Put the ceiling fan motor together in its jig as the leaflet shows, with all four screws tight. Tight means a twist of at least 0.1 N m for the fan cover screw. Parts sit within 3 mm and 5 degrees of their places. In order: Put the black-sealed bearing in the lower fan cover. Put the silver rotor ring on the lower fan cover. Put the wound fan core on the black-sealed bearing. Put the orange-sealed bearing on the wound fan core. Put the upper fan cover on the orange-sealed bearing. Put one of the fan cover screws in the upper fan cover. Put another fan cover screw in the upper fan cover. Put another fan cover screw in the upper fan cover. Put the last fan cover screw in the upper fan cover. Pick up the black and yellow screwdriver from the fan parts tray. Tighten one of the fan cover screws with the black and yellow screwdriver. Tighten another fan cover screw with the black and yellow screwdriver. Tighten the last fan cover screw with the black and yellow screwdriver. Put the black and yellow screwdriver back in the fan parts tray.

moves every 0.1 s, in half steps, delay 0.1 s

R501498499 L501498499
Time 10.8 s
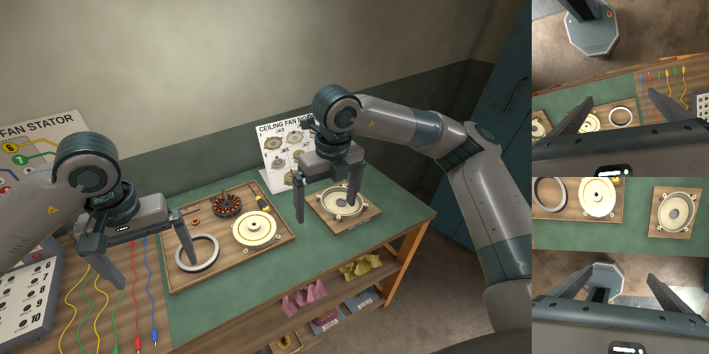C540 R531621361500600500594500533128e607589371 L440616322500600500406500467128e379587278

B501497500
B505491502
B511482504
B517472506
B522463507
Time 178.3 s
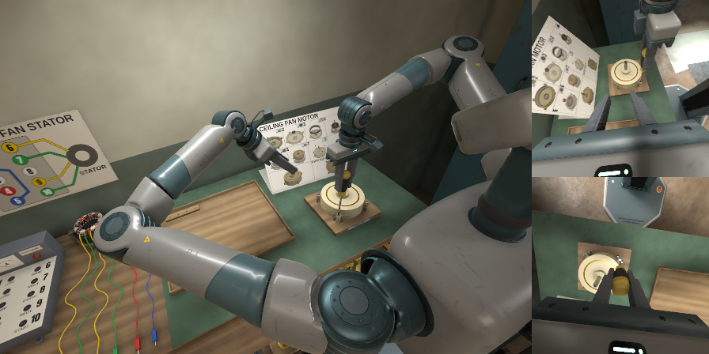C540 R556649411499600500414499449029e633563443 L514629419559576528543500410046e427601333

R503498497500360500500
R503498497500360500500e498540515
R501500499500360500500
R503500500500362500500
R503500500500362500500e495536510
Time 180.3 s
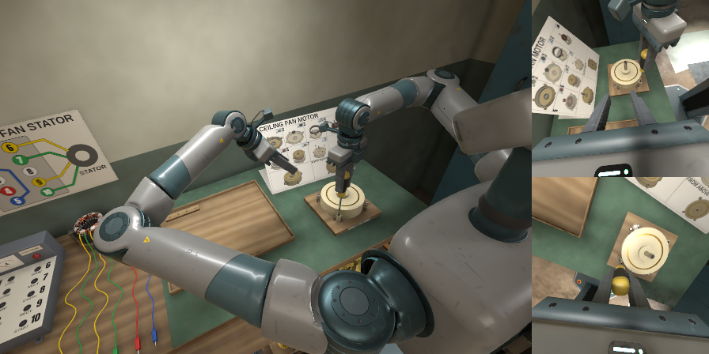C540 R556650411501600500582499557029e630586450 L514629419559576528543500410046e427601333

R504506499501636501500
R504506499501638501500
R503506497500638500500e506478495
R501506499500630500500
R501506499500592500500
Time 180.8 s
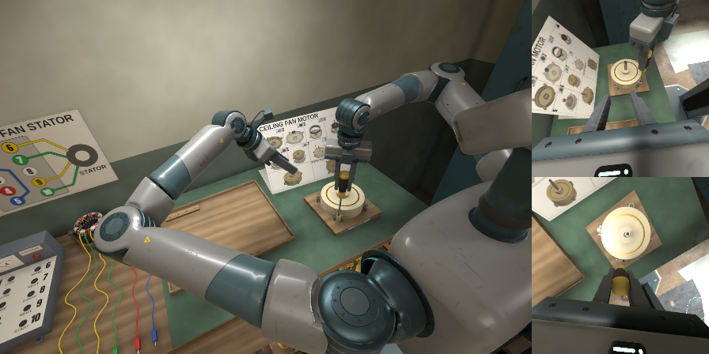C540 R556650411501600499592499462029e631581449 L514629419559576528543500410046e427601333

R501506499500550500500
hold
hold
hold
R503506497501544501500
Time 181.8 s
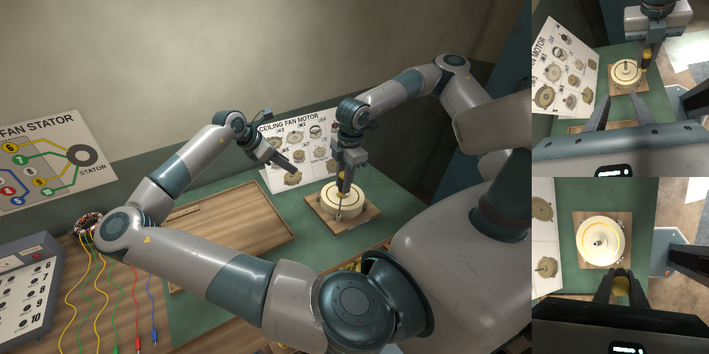C540 R556650411501600499521499402029e632575447 L514629419559576528543500410046e427601333

R501506499501628501500
R501506499501628501500e502472490
R501506499501630501500
R501506499501630501500
R501506499501630501500e498470489
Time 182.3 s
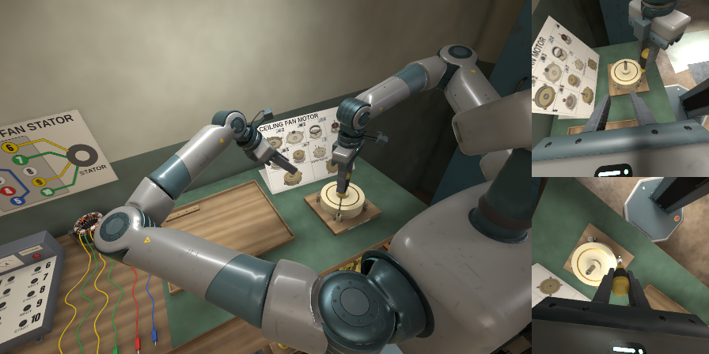C540 R556650411500600499433499426029e633569445 L514629419559576528543500410046e427601333

R500506500501628501500
R500506500501628501500
R500506500501628501500e493468487
R500506500501630501500
R500506500501620501500
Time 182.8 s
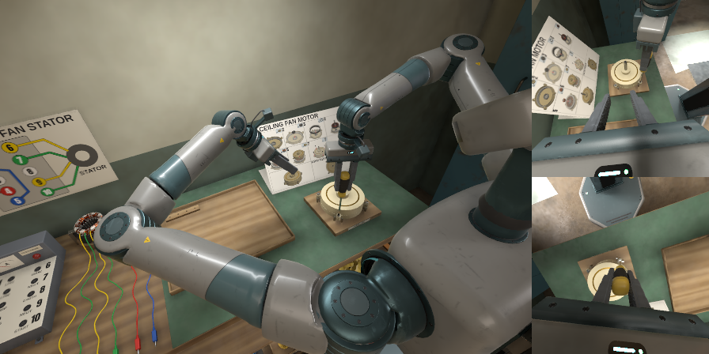C540 R556650411500600500401500511029e632562442 L514629419559576528543500410046e427601333

R503500500501578501500
R503494500501522501500
R503492500501458501500
R501492499500412500500e505522512
R501496499500386500500e504532516
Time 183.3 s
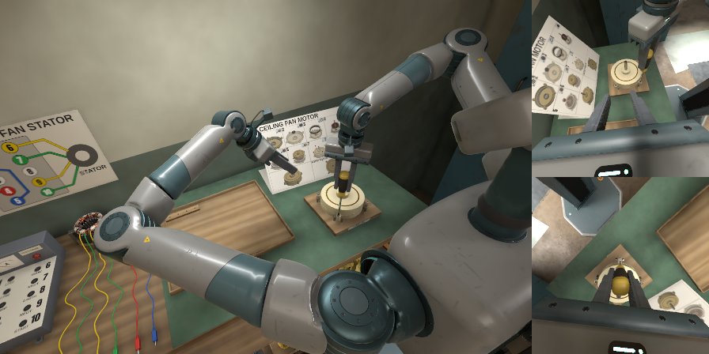C540 R556650411500600501407499537029e632558440 L513629419559576528543500410046e427601333

R501498499500378500500
R503500500500376500500
R501498499499374501500e507538516
R503498497499374501500
R503498497500374500500
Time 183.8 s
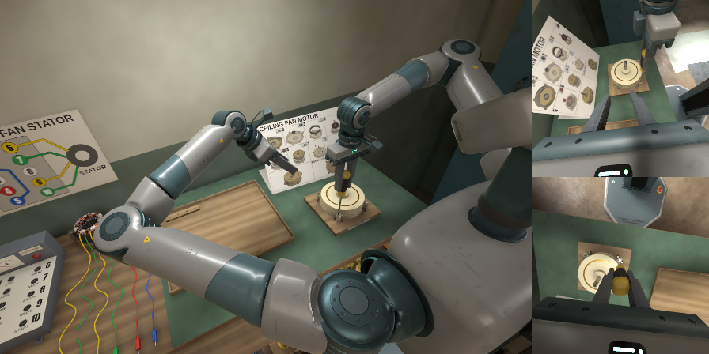C540 R556650411499600500414499449029e633565444 L514629419559576528543500410046e427601333

R503498497500376500500
R501500499500374500500e498534513
R501500499500374500500
R503500500500374500500
R501498499500376500500
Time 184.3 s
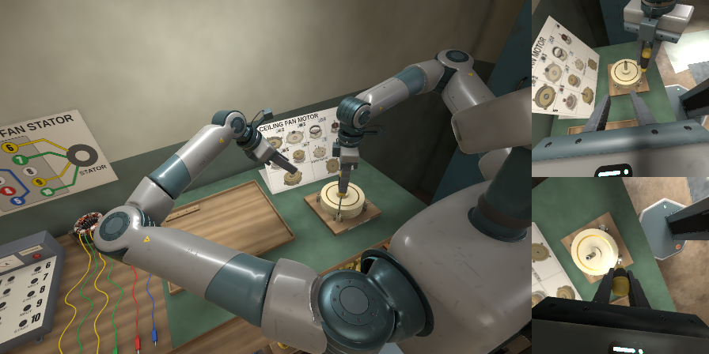C540 R556650411500600499491499400029e633572446 L514629419559576528543500410046e427601333

R503498500500376500500e497530508
R501498499500374500500
R501500499500380500500
R501504499500406500500
R501510499500446500500
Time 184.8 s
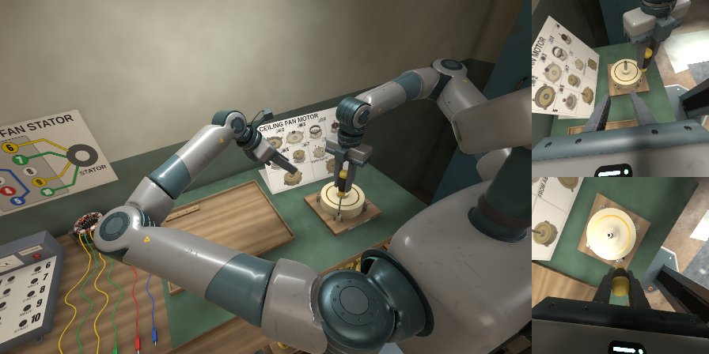C540 R556650411501600499574499433029e632579448 L514629419559576528543500410046e427601333

R503510497500512500500e497504500
R501508499500570500500e503490497
R501508499500610500500e507480496
R501508499500624500500e507480496
R501508499501626501500e507480496
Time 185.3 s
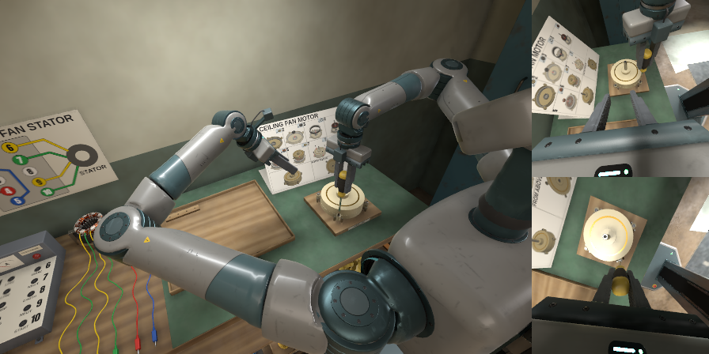C540 R556650411501600499553499415029e632578448 L514629419559576528543500410046e427601333

R503508497501626501500e506480495
R501508499501626501500e503480494
R501510499500622500500e503480494
R501510499500588500500
hold
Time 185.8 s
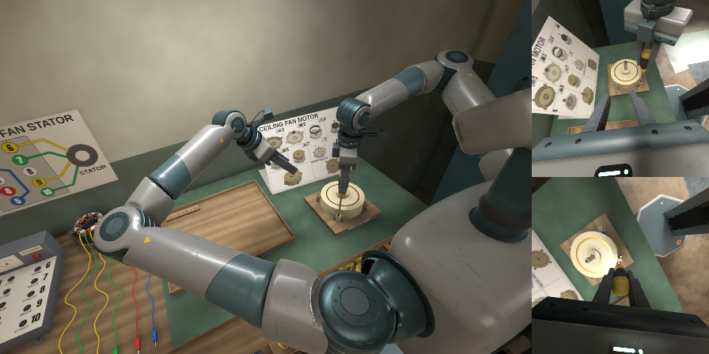C540 R556650411500600499466499406029e633573446 L514629419559576528543500410046e427601333

hold
hold
hold
R501508499500490503500
R501508499500476503500
R501500499500476503500
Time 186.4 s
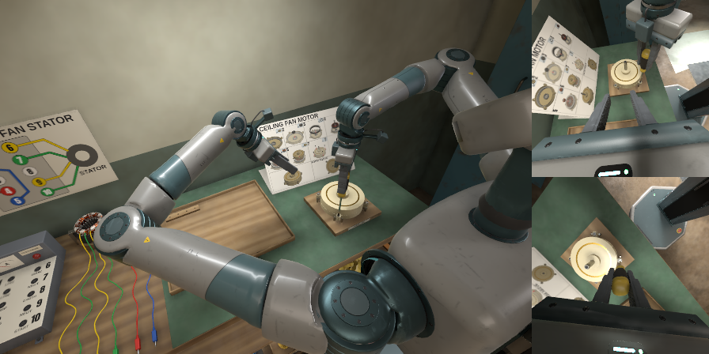C540 R556650411500600499457499410029e633571446 L514629419559576528543500410046e427601333

R501488499
R501472499
R501458499501496501500
R503454497500476500500
R503460497500450500500
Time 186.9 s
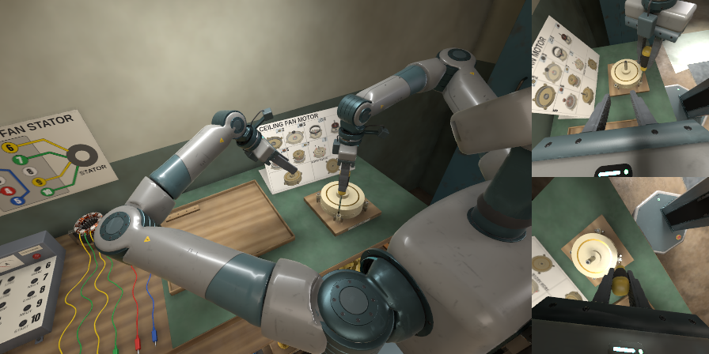C540 R556647412499600499467499405029e634571446 L514629419559576528543500410046e427601333

R507476502500416500500e504512504
R513488505500388500500e508526509
R525498509500370500500e518536511
R534498513500364500500
R543500517500364500500
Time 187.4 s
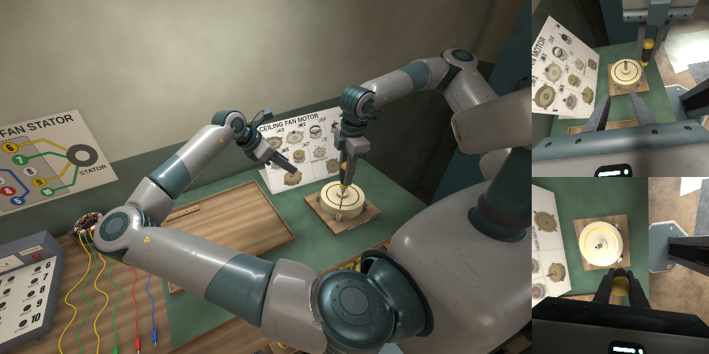C540 R557642412500600499529499404029e636573446 L513629419559576528543500410046e427601333

R550498522501364499500
R557500523501366499500e552542506
R560498526501366499500e558540503
R561498528499368499500e561538501
R561498525499368499500e558536498
